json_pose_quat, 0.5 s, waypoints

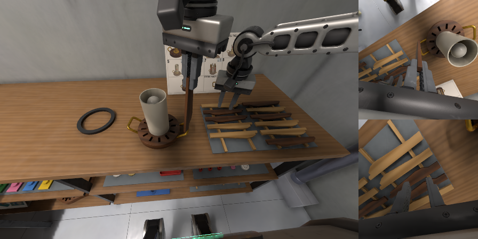R 453 -214 124, 0 -1 -100, 40 92 0, 31. L 369 -55 278, 1 0 -100, 68 73 0, 7. Base. Head -5 48. Camera 119 -7 429, 67 -6 -74, -9 -100 0
{"right": {"position": [0.453, -0.214, 0.124], "rotation": [0.002, 0.202, 0.979, -0.003], "gripper": 0.031}, "left": {"position": [0.369, -0.055, 0.278], "rotation": [0.003, 0.368, 0.930, 0.002], "gripper": 0.007}, "base": [0.000, 0.000, 0.000], "head": [-0.088, 0.836]}

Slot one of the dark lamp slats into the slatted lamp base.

{"right": {"position": [0.458, -0.205, 0.118], "rotation": [0.002, 0.017, 1.000, -0.002]}, "left": {"position": [0.358, -0.041, 0.275], "rotation": [-0.001, 0.522, 0.853, 0.003], "gripper": 0.000}}
